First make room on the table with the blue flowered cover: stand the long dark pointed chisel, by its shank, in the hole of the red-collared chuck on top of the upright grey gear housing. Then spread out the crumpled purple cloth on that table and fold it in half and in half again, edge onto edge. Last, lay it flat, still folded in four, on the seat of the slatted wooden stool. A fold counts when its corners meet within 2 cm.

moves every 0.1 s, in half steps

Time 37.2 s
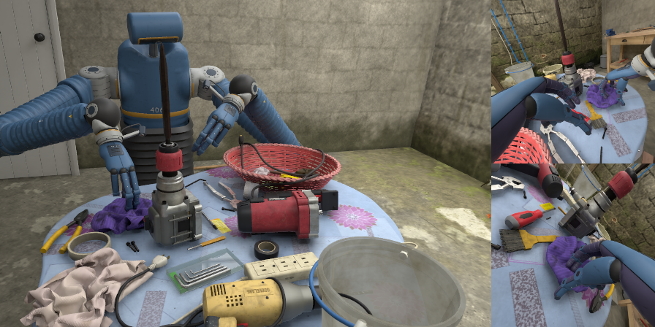C522 R429611457504600493552491415049t515510644i524573642m507573642r491531570e303596520 L472583486445580477489520597045t515489644i523429642m506428642r491469570e552624600

Rt500505500i500496500m500495500
Rt500505500i500496500m500495500
Rt500505500i500496500m500495500
Rt500505500i500496500m500495500
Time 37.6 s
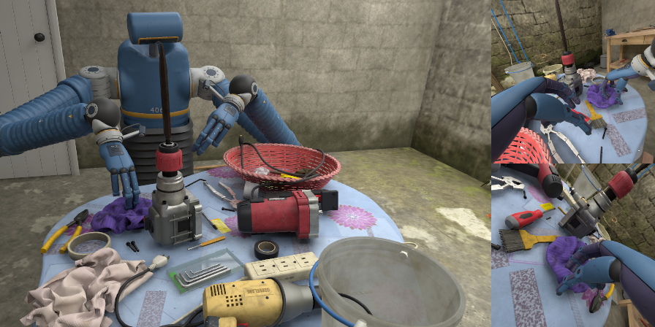C522 R429611457504600493552491415036t515516644i524568642m507567642r491531570e303596520 L472583486445580477489520597045t515489644i523429642m506428642r491469570e552624600

Rt500505500i500496500m500495500
Rt500505500i500496500m500495500
Rt500505500i500496500m500495500
Rt500505500i500496500m500495500
